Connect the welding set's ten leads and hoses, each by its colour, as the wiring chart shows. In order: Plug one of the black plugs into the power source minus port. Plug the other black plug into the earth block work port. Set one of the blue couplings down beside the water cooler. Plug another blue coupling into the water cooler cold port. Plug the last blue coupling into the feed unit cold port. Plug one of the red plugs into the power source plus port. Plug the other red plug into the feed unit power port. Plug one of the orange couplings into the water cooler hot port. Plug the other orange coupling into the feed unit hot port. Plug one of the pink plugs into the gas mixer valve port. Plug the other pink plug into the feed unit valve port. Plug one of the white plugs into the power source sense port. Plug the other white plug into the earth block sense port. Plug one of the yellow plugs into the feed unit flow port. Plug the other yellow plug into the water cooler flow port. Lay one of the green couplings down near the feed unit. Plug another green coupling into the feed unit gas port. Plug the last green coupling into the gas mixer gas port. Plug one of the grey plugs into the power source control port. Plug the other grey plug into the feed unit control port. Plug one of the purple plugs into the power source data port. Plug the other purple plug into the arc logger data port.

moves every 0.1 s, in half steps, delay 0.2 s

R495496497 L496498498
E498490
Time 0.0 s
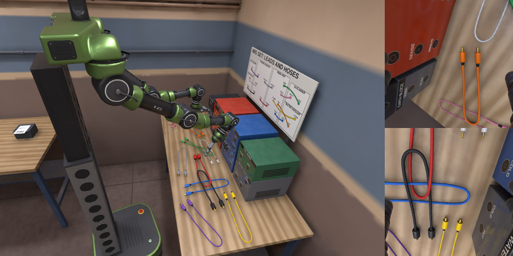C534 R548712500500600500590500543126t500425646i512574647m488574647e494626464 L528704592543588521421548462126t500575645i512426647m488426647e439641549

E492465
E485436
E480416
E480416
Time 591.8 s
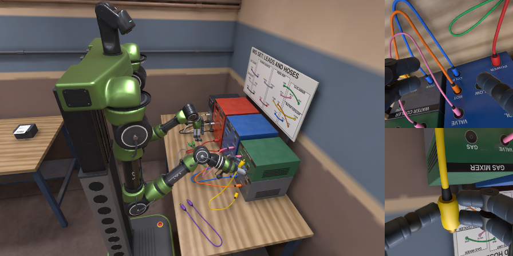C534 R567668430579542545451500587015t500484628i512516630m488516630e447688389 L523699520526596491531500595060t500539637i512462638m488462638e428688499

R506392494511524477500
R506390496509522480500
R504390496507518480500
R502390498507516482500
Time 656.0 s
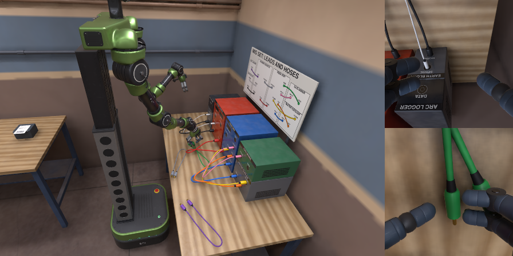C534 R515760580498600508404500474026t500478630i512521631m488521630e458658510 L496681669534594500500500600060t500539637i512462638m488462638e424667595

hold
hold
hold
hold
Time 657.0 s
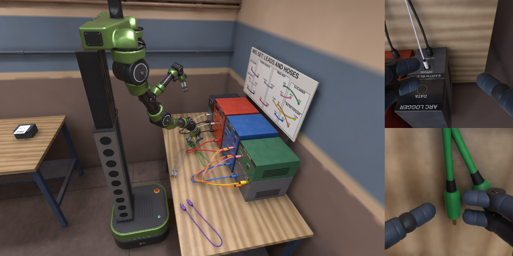C534 R516760580498600508404500474026t500478630i512521631m488521630e459658510 L496681669534594500500500600060t500539637i512462638m488462638e424667595

R508500500498506500500
R508502500498506500500
R508504500498506500500
R508504500500506498500
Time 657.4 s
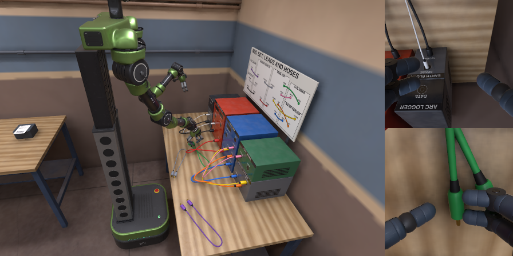C534 R517761580498600506403500476026t500478630i512521631m488521630e460656513 L496681669534594500500500600060t500539637i512462638m488462638e424667595

R508506500500506498500i500500499
R508508500500506498500
R498498496500500500500
R494496494i500499500
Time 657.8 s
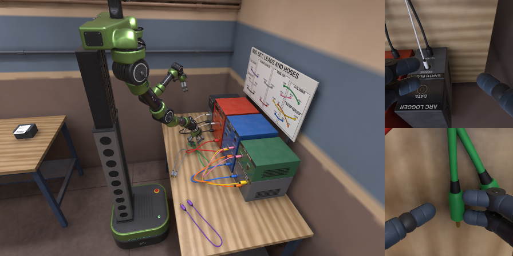C534 R518761581499600506402500480027t500478630i512522631m488521631e463654517 L496681669535594500500500600060t500539637i512462638m488462638e424667595

hold
Ri500498500
hold
hold
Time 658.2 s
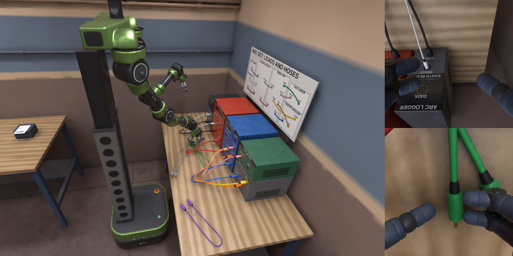C534 R518761580498600505402499480026t500478630i512521630m488521631e462655515 L496681669534594500500500600060t500539637i512462638m488462638e424667595

Ri500500501
hold
hold
hold
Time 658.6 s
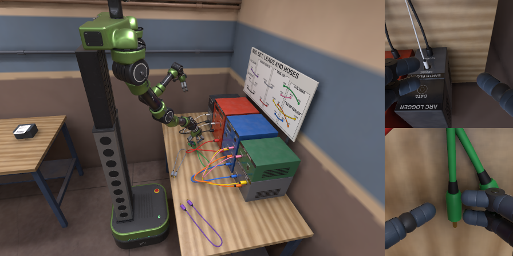C534 R518761580498600505402500479026t500478630i512520631m488521631e462655515 L496681669534594500500500600060t500539637i512462638m488462638e424667595

hold
hold
hold
R498498498500502498500
R502498498500506498500
